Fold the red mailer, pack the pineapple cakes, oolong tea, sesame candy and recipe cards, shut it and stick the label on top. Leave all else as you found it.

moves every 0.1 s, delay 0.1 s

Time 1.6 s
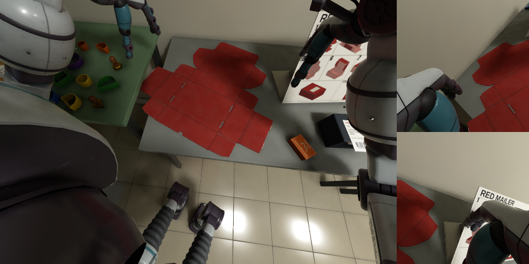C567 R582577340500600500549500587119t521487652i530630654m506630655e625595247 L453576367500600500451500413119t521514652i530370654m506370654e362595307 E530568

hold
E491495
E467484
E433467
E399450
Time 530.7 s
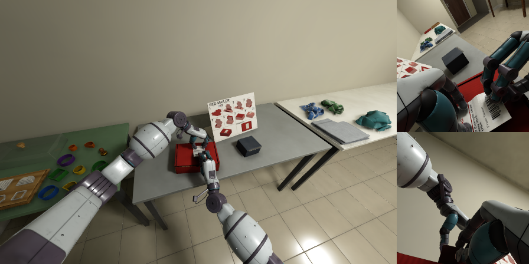C542 R505655372469527591514406532000t521547653i530566654m506567654e588658225 L501659394501600500402501478028t522464652i530416654m506416654e406619305 E500542

Rt500490500i500509501m500508501
Rt500491500
Rt501493500
Rt501493501
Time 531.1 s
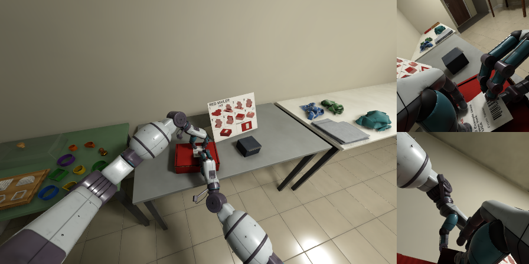C542 R505655372470527591514406532015t521540652i530575655m506576655e588658225 L501659394501600500402501478028t522464652i530416654m506416654e406619305 E500542

hold
hold
R500501499
R500499499t500493501
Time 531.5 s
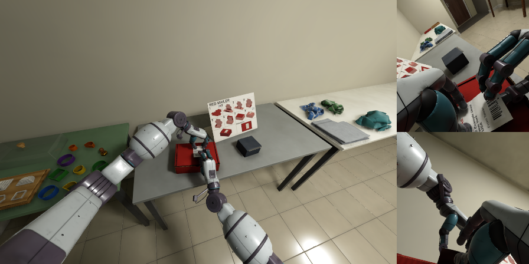C542 R505655372470527591514406532016t522540653i530575655m506576655e588658225 L501659394501600500402501478028t522464652i530416654m506416654e406619305 E500542

R499497500
R499496500
Rt501497501e503499502
Rt501500501 L498506500
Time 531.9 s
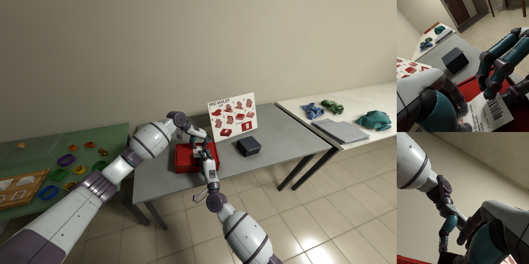C542 R505653372469527591514406533022t520534653i530575655m506576655e588658224 L501659394501600500402501478028t522464652i530416654m506416654e406619305 E500542

Rt502502500
Rt501503500
Rt501504500
R500501500t501504500 L499507500
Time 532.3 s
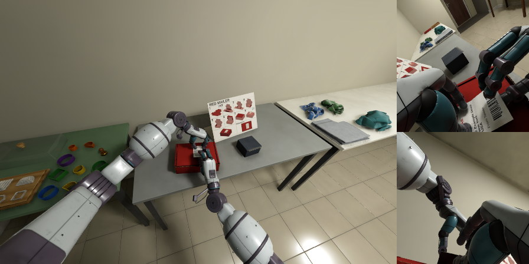C542 R505653372469527591514406532021t521534654i530575655m506576655e588658225 L501659394501600500402501478028t522464652i530416654m506416654e406619305 E500542

R500501499t501504500
R500501498t501503499
R500501497t501503499
R500500501
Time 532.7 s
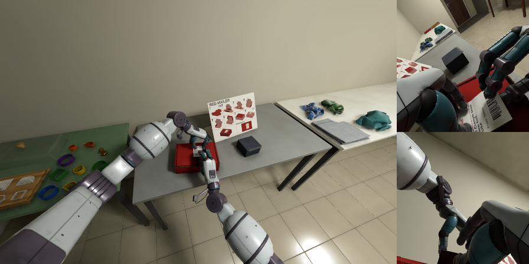C542 R505653371470527591514406532019t521537654i530575655m506576655e589658225 L501659394501600500402501478028t522464652i530416654m506416654e406619305 E500542

Rt501504499
Rt501503499
hold
hold
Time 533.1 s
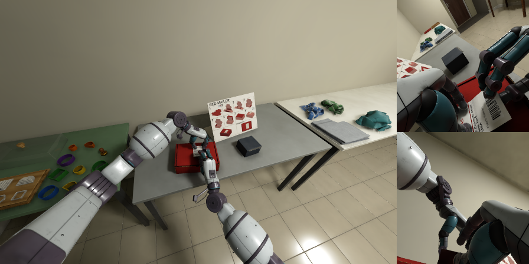C542 R505653372469527591514406532017t522539653i530575655m506576655e589658225 L501659394501600500402501478028t522464652i530416654m506416654e406619305 E500542

Rt500502499
R500500501498500500500
R500499501494500500500
R500499502491500500500
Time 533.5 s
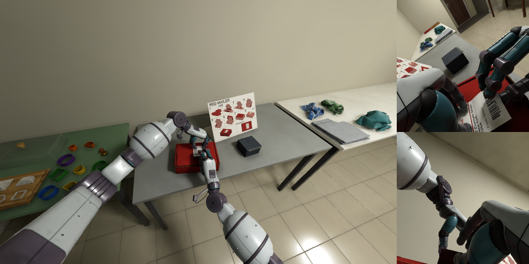C542 R505653372469527591514407533016t522540653i530575655m506576655e588658225 L501659394501600500402501478028t522464652i530416654m506416654e406619305 E500542

R500499502490500499500t499500500 L498507500
R500499502490500499500e466507477
R500500502490500499500e463506478
R501499502491501500500t499499501e469504484
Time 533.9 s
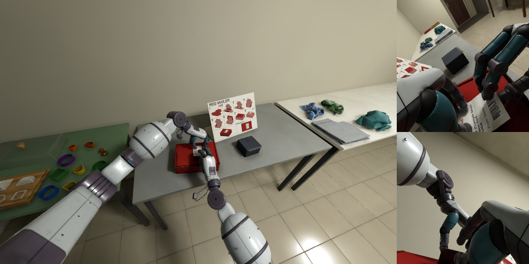C542 R504653372470539587513412545015t522540653i530575655m506576655e577660217 L501659394501600500402501478028t522464652i530416654m506416654e406619305 E500542

R501498502491501500500
R500498503491500499500e507500507
R500499503490500499500t499500500
R500500502490500499500
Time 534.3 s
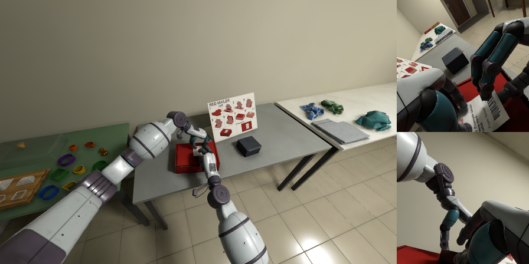C542 R505653373470552580513419557016t521539653i530575655m506576655e575661217 L501659394501600500402501478028t522464652i530415654m506416654e406619305 E500542

R500500503490500499500
R500501503490499499500t499499500
R500501503491499499500e523493523
R500501501492500499500
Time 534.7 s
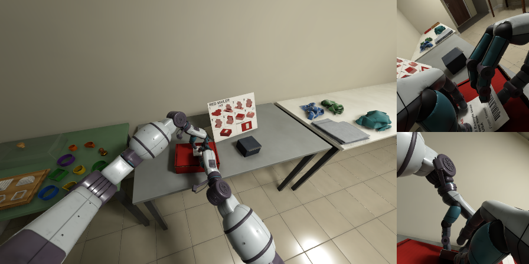C542 R505653373470562572512427568017t521539654i530575655m506576655e587658227 L501659394501600500402501478029t522464652i530415654m506416654e406619305 E500542

R500500500493500500500
R500499500494500500500t500500499
R500500500496500499500
R500501498497500499500
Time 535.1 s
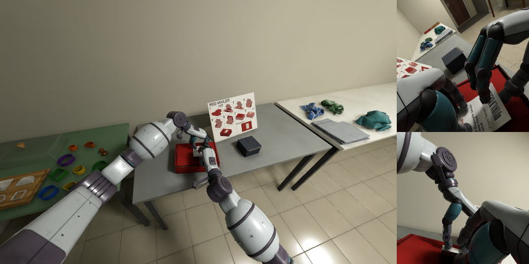C542 R505653373471568567512433573017t521538653i530575655m506576655e591657231 L501659394501600500402501478029t522464652i530415654m506416654e406619305 E500542

R500500497
R500499496
R500499495
R500501497t500501501
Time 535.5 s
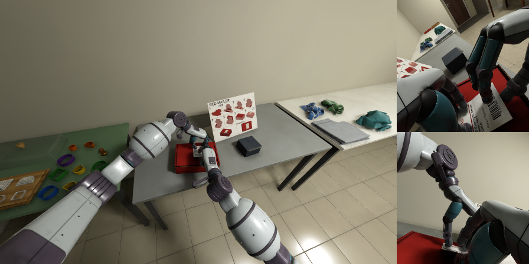C542 R505653372471570565511435575017t521538653i530575655m506576655e592656231 L501659394501600500402501478029t522464652i530415654m506416654e406619305 E500542

hold
R500501501
Rt500501500
hold
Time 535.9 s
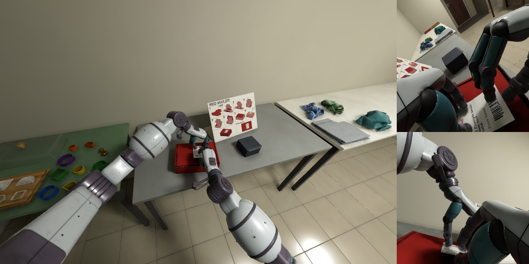C542 R505653371471570565511435575016t521539654i530575655m506576655e592656231 L501659394501600500402501478029t522464652i530415654m506416654e406619305 E500542

R500500499 Lt500501500i500503500m500502500
R500499495 Lt500497500i500505500m500503500
R500497491 Lt500492499i500508499m500505500
R502496489 L498506500
